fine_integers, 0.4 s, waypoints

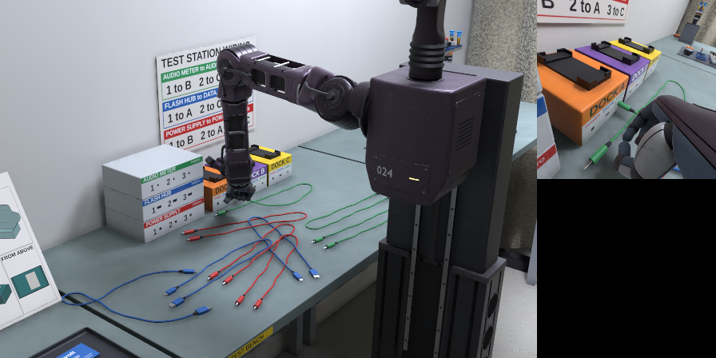R -65 -604 897, 8 -44 -89, -99 -17 0, 0, tips 15 32 90, 15 47 92, 6 36 62, -8 34 55, -18 33 50. Base. Camera 1205 554 1642, -72 -58 -37, -63 78 1
-6483,-60437,89675,21389,-18079,5064,0,1483,3235,9012,1547,4684,9165,557,3615,6217,-827,3373,5541,-1787,3294,5031,0,0,0

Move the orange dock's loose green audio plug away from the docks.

-6651,-60898,88110,21414,-17943,5178,0,1475,3216,9023,1598,4743,9140,553,3618,6229,-829,3373,5543,-1809,3301,4995,-7,-6,4
